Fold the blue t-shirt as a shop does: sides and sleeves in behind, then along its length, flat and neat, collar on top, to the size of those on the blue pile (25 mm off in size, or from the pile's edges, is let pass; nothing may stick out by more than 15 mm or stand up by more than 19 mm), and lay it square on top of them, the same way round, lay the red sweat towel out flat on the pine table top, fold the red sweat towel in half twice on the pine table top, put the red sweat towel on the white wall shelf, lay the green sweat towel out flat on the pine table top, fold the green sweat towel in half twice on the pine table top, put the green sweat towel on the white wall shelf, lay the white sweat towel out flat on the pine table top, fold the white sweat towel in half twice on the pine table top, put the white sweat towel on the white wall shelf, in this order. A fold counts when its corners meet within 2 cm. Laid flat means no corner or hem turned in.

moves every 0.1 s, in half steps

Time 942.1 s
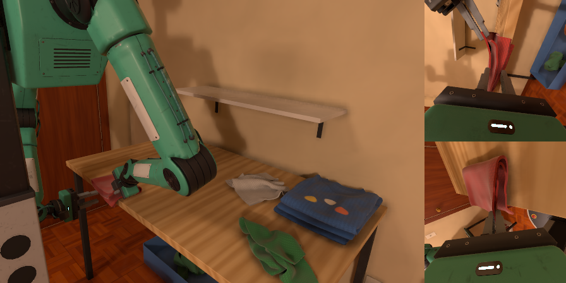C518 R405636494445565553547576456004e485566394 L388645498569504572498600497026e318572508

L505506504
L506504507
L509502510
L509500510
L509500508
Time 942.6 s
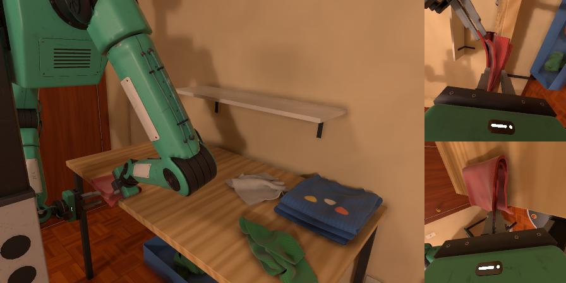C518 R405636494445565553547576456004e485566394 L390647501569504572498600497026e319572508

L506500507
L503498503
hold
hold
hold
L500498500500500500492
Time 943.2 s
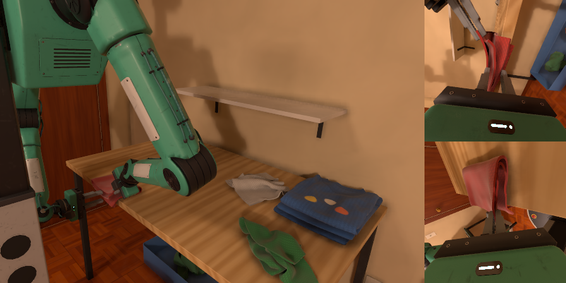C518 R405636494445565553547576456004e485566394 L391647502569504572498600497026e320572509

L502498501
L502498501500500500493
L502498501
L503498503
L505498504
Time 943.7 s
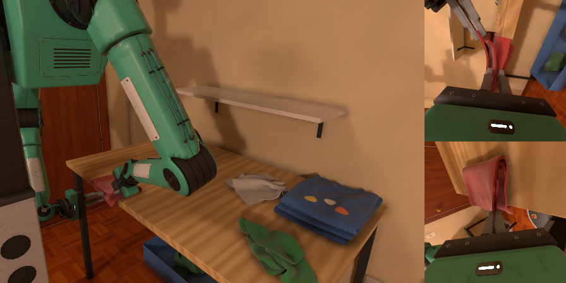C518 R405636494445564553547576456004e485566394 L392646503569504572498600497015e320572510

L503498503
L502498501
hold
hold
hold
L498498499502500501494
